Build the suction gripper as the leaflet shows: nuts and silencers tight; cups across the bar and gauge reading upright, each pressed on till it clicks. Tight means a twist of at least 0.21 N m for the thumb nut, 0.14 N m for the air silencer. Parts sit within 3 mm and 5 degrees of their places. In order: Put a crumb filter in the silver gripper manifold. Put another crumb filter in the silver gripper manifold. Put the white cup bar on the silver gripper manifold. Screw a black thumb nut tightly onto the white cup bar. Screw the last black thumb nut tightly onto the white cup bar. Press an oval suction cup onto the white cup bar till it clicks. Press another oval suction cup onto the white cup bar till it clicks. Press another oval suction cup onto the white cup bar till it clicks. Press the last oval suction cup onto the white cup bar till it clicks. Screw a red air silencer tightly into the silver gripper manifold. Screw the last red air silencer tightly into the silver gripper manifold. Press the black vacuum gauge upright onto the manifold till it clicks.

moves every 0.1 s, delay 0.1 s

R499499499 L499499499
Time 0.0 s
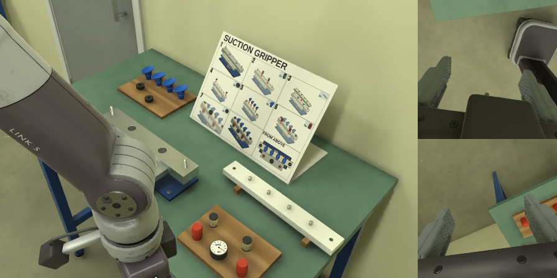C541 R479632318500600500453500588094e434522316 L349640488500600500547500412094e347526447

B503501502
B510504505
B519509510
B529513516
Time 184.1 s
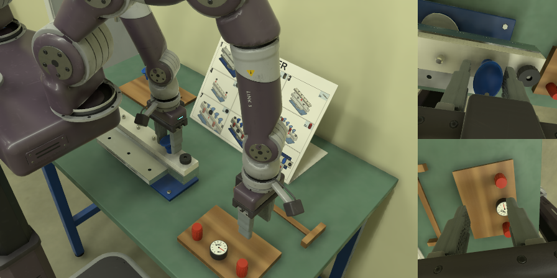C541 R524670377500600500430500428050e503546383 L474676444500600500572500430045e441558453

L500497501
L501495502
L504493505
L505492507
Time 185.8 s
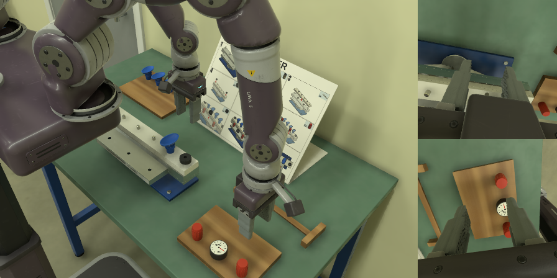C541 R524670377500600500430500428050e503546383 L485670470500600500573500431044e443557470

L484508546
L485508546500499500500
L485508546
L484509546501498500500
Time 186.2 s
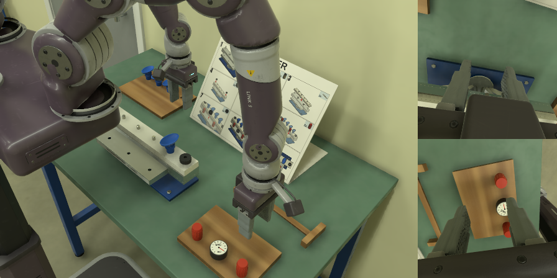C541 R524670377500600500430500428050e503546383 L479674490500600499574500432044e442558483

L484509545
L484507546501499500500
L483506546501499500500
L484507546
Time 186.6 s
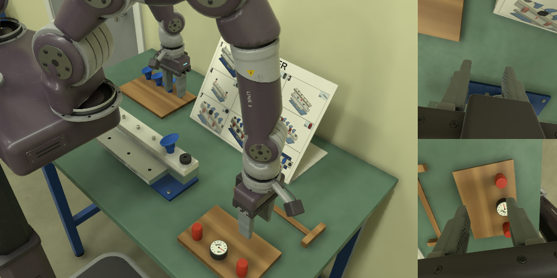C541 R524670377500600500430500428050e503546383 L473678510500600499575500434044e439561496

L484508546501499500500
L485509546
L484510546501498500500
L485510545
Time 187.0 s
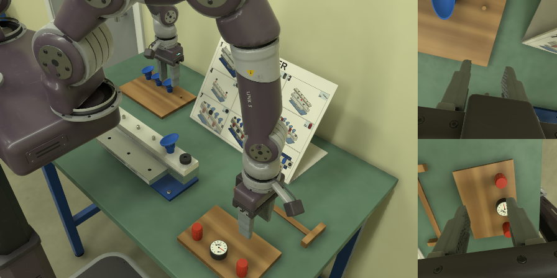C541 R524670377500600500430500428050e503546383 L466682532500600499576500435044e433568512

L488510543501499500500
L494512536
L499514527
L503515517
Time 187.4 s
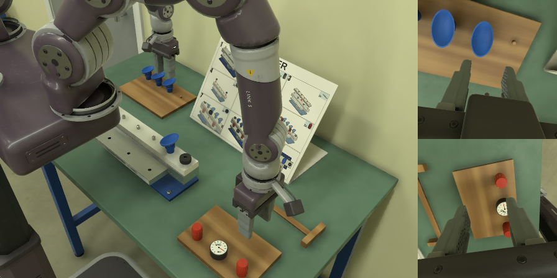C541 R524670377500600500430500428050e503546383 L463686548500600499577500436044e430575519

L505513510
L503508504
hold
hold
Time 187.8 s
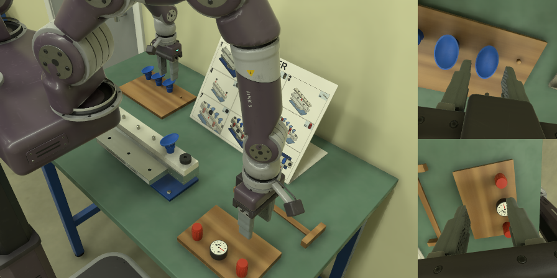C541 R524670377500600500430500428050e503546383 L465692553499600500577500436044e430583521

hold
L499504500
L499508500
L498512500
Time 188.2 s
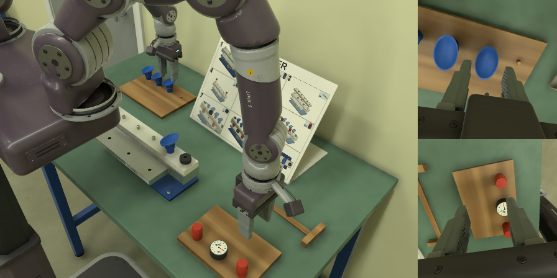C541 R524670376500600500430500428050e503546383 L465693553500600500577501436044e430584521

L498513500
L497515500
L498515501
L498513501
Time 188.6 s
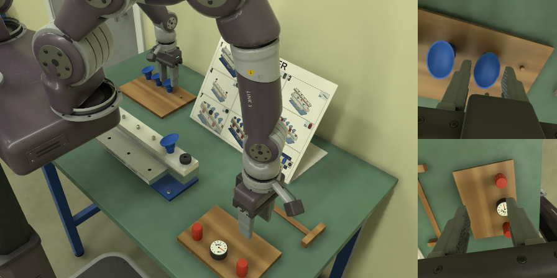C541 R524670377500600500430500428050e503546383 L464699553499600500577501436044e430590521

L499509501
L499504500
hold
hold
